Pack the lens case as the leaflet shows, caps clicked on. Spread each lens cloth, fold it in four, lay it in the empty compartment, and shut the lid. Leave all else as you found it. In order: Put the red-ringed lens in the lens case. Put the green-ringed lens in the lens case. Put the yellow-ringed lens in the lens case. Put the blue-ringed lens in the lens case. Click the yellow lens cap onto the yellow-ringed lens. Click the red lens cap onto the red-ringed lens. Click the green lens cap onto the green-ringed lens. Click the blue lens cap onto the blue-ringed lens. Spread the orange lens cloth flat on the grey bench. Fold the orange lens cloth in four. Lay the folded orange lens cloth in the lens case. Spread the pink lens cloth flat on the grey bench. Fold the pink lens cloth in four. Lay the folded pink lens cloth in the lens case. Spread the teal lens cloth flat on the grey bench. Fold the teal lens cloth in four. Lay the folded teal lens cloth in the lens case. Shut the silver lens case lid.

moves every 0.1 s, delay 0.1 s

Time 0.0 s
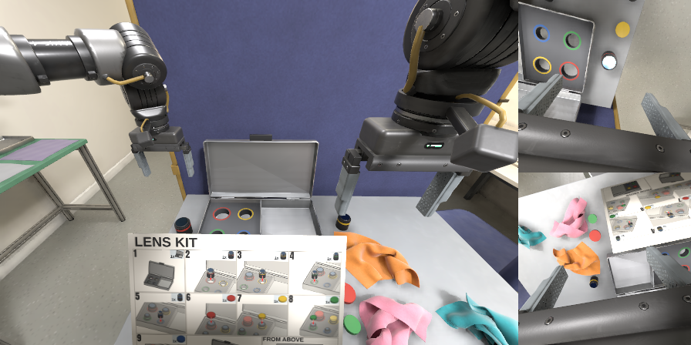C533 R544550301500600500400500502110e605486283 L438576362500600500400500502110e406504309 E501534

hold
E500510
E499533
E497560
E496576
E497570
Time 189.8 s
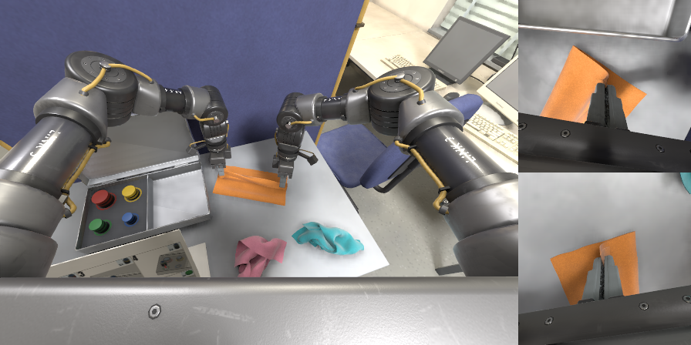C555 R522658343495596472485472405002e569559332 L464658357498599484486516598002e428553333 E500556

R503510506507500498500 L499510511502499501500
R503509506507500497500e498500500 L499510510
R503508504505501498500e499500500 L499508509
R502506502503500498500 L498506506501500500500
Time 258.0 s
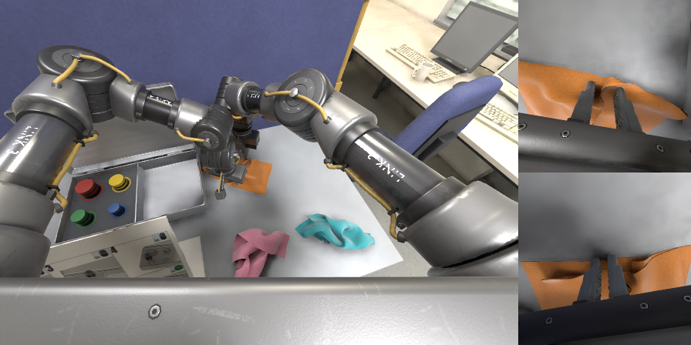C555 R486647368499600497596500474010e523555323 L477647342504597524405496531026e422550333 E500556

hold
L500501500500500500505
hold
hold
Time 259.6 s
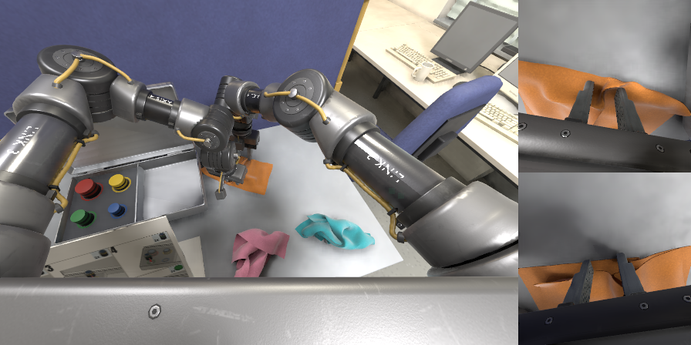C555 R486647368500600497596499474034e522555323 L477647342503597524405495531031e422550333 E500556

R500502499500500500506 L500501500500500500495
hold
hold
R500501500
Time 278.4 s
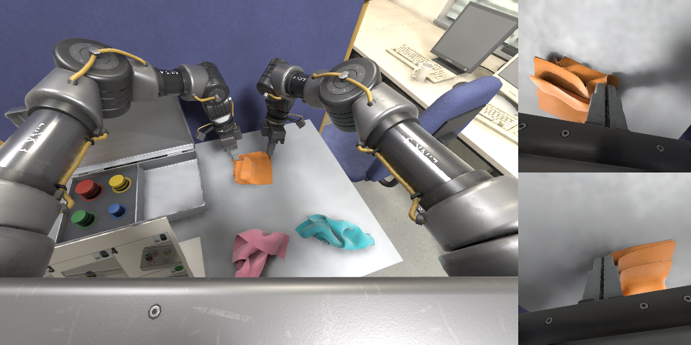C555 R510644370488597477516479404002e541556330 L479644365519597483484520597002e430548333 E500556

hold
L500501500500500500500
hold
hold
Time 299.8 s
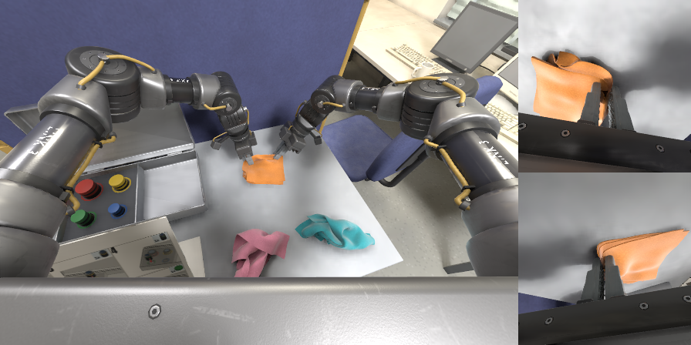C555 R516645367448584484516491402004e585560330 L493646363522598496483508598012e432551334 E500556

hold
hold
R500496499e502494499 L500497499
R501493497 L500493497
R501488495 L501488495
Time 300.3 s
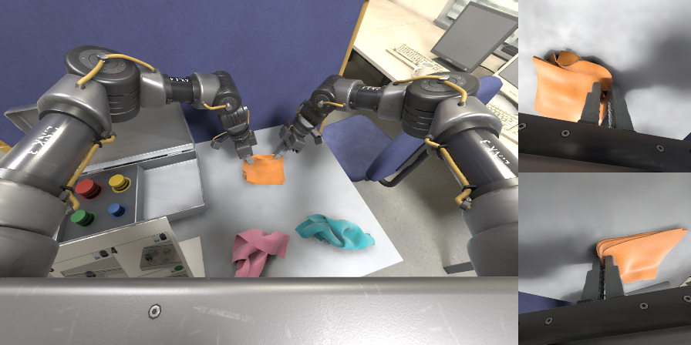C555 R516644367448584484516491402004e586559330 L493645362522598496483508598012e431550333 E500556

R501486494 L501485494e496487501
R500483494 L501483493e496484500
R501483493 L501483493
R501483493 L501484493
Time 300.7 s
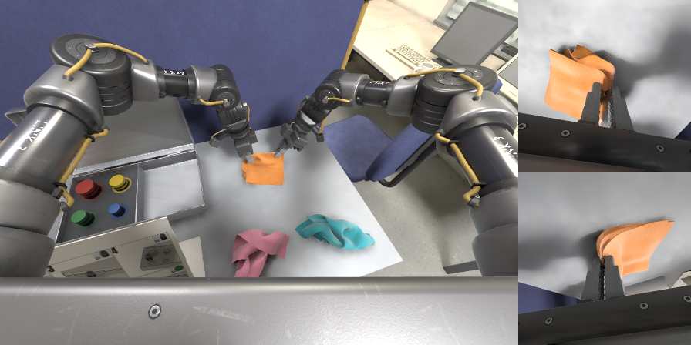C555 R516639365448584484516491402004e589556330 L493640360522598496483508598012e430546334 E500556

R501484493 L502484493499500500500
R501487495 L502487495
R501492497 L500491497
hold
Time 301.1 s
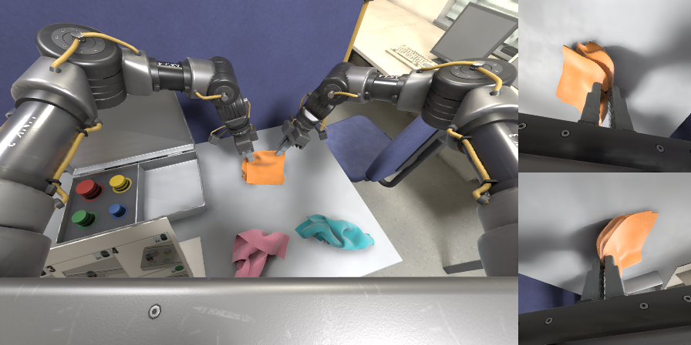C555 R516634362448584484516491402004e592553329 L493635358522598495483509598012e429543334 E500556

R500499499
hold
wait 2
R500494498 L500494497501500500500
R499488495501500500500 L499488495
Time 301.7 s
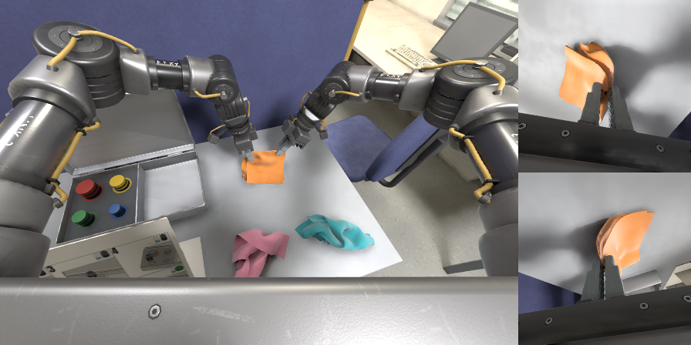C555 R516633362448584484516491402004e593552329 L493634358522598495483509598012e428542333 E500556

R499479492502500500500 L499479492502500500500
R498474489502499500500 L499474489502500501500
R498470489503499501500 L498471488502500501500
R496471488 L497471488502499501500
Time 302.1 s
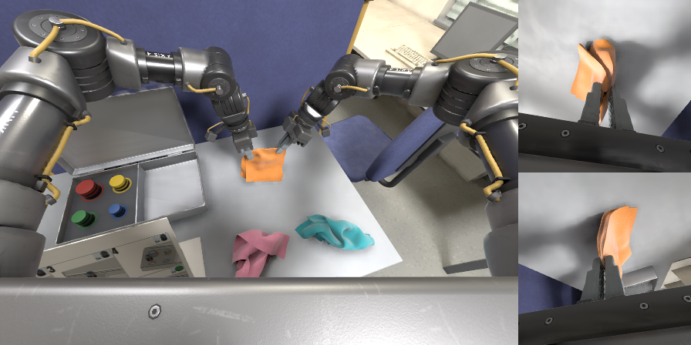C555 R516627359448584485517493402004e596549327 L493628355521598498483506598012e426537333 E500556

R494473490502499501500 L493473489502499500500
R489475491502499500500 L490475489502499500500
R483477493502498500500e494484501 L484478491501499500500e482481493
R478479494e489485504 L479479492501499501500
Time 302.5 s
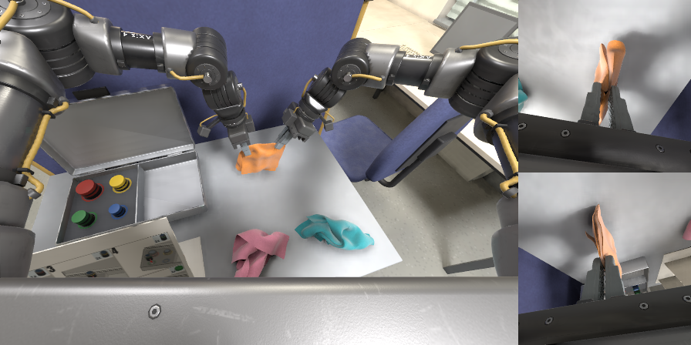C555 R513615355447584488518497402004e598542327 L490616350521598501482503598012e419528330 E500556

R476481494501498500500e485487504 L476481493501498501500
R475482495501498501500 L476482493501498500500
R475482495501498501500 L476482493501498500500
R475481496501498501500 L476481493501498500500
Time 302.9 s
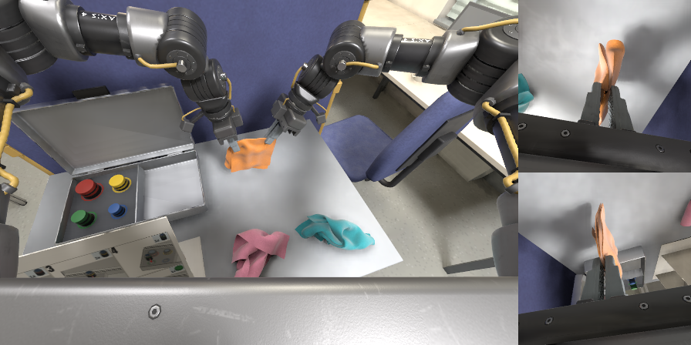C555 R505608353447584487520498402004e594537328 L482609348520598503479501598012e412523328 E500556

R480485496501498500500 L481486494
R488490497501499500500 L487491496500499501500
R495496499 L494496499
R499499500 L499498500
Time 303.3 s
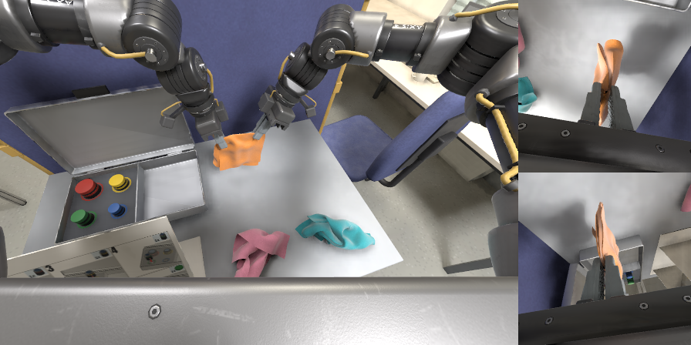C555 R497601352447584487523500403004e588534329 L474603346520598505477500597012e405519324 E500556

hold
hold
hold
hold
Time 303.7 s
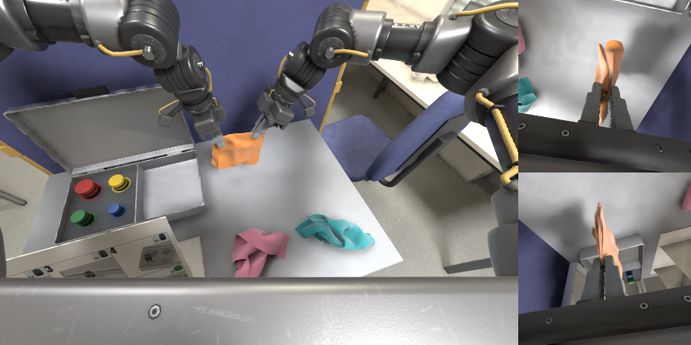C555 R497601352447584487522500403004e588534329 L474602346519598504477500597012e404519324 E500556

hold
hold
hold
hold
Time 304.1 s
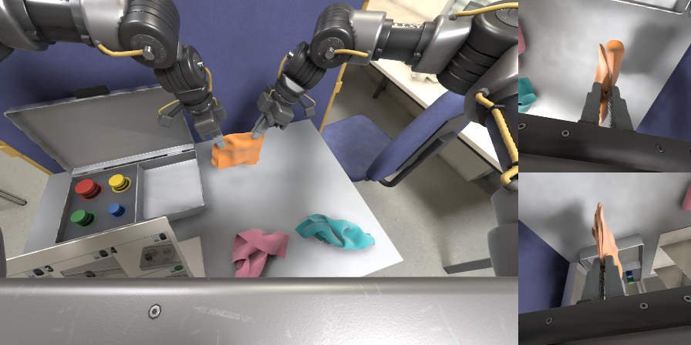C555 R497601352447584487522500403004e588534329 L474602346519598504477500597012e404519324 E500556

hold
hold
R494499499501499500500 L494500499501500500500
R487499499502499500500 L487499499502500500500
R478499498503499501500 L478499498503499501500
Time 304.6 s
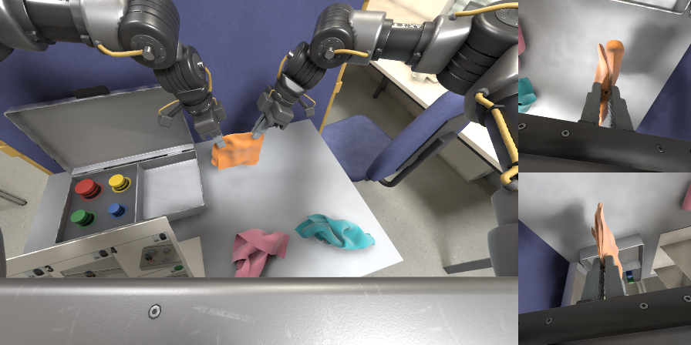C555 R495601352447584488523500403004e585534329 L473602345519598505477499597012e402519323 E500556

R471499498504500501500 L471499498504499501500
R468500497504499501500 L468499497504499501500e473497487
R467500497504499501500 L467499497504499501500e472496485
R467499497504499502500 L467499496504499502500
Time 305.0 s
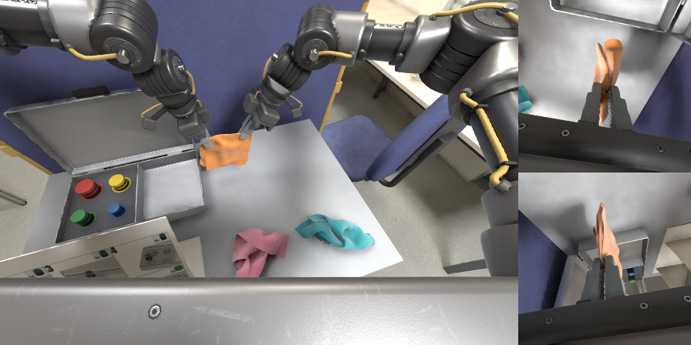C555 R485602351446584491524505403004e577535331 L462603345518598510476494597012e392519318 E500556

R467499497504499502500 L468499496504499502500
R468498498504499501500 L468498496504499501500
R468498498505500501500 L468498497504499501500
R467498498505500501500e474497500 L467499497504500501500
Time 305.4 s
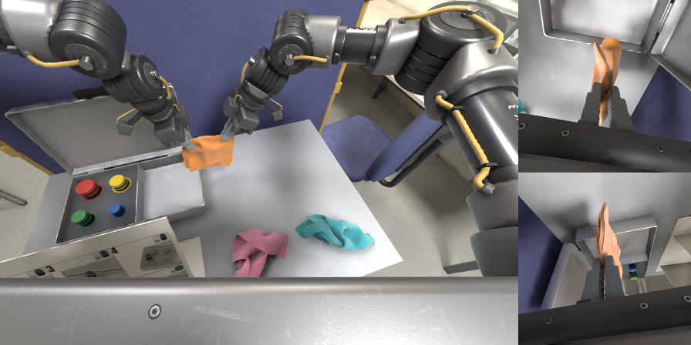C555 R472601350445583494525510404004e567535332 L449602343517597516475489596012e381519312 E500556

R468499498504499501500e473497499 L468500498503499502500
R469500499504499501500e471497498 L468501498503499502500
R469502499504500501500 L469502498503500501500
R468503499504500502500 L468503498504500501500
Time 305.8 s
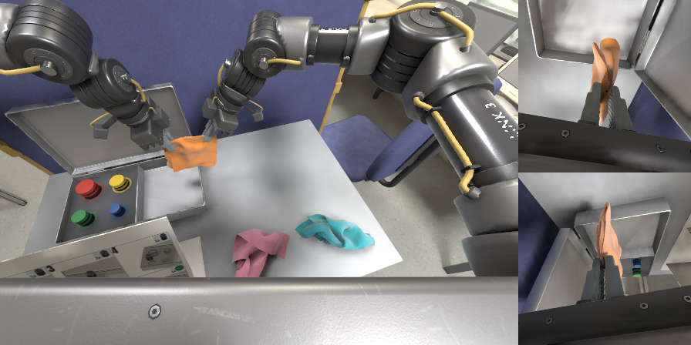C555 R461601350444583498526515405004e559534332 L439602343515597520474484595012e374520306 E500556

R467503499504500502500 L467503498504500501500
R468503499504500501500 L467503499504500501500e478507477
R469504499504500501500 L469503500503500501500e479506477
R469505499504500501500 L470504499503500501500
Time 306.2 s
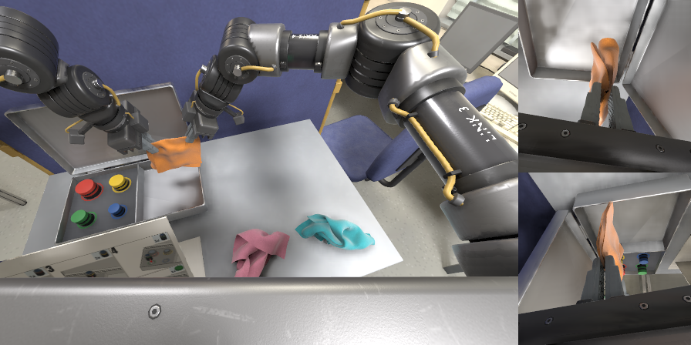C555 R448602350443582502526520405004e547536331 L426603342514596525475479594012e364524297 E500556

R470506500504500502500 L471506499503500502500
R474509502 L474510501503500502500
R480515503502500501500 L479515503502500501500
R488522505 L487522505
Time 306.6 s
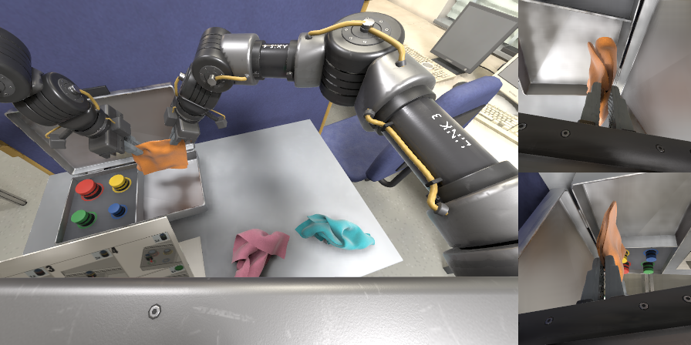C555 R436606350441581505526525407004e535540328 L414606343512595529475475593012e356529289 E500556

R494526507 L493526507501500500500
R498523506 L498522506
R499516504 L499515504
R499507501 L500507502
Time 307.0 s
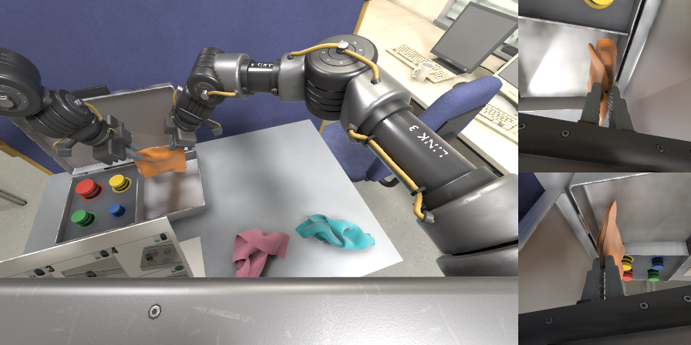C555 R433614352441581506525525407004e532545327 L411615345512595530475474593012e355533289 E500556

hold
hold
R501500500
hold
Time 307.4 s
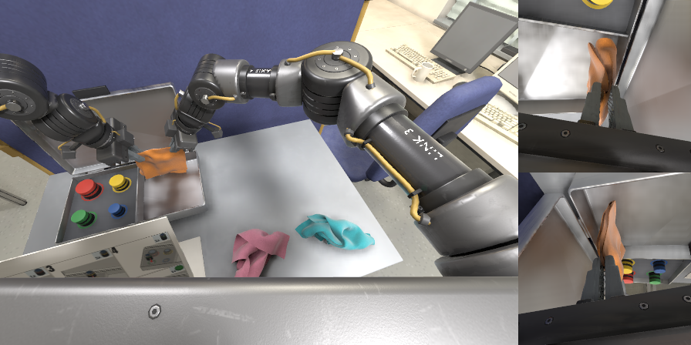C555 R433616352441581506525526407004e531546327 L411617345512595530475474593012e355535289 E500556

hold
hold
hold
hold
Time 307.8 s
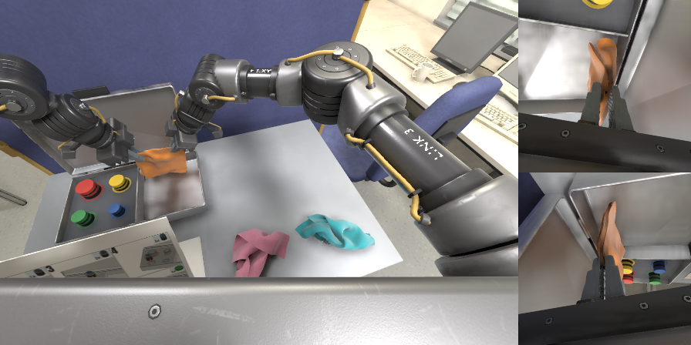C555 R433616352441581506525526407004e531546327 L411617345512595530475474593012e355535289 E500556

hold
hold
hold
R501503501501500500500 L501503501
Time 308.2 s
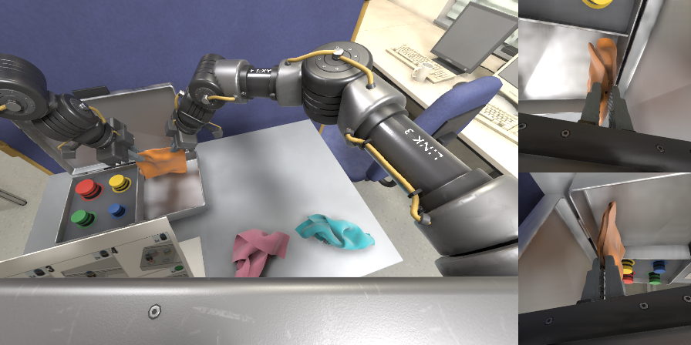C555 R433616352441581506525525407004e531546327 L411617345512595530475474593012e355535289 E500556

R501506503 L501506502501500500500
R502511504502500501500 L502511504502500501500
R503514504503500501500 L503513504503500501500
R504515500 L504514500e502503504
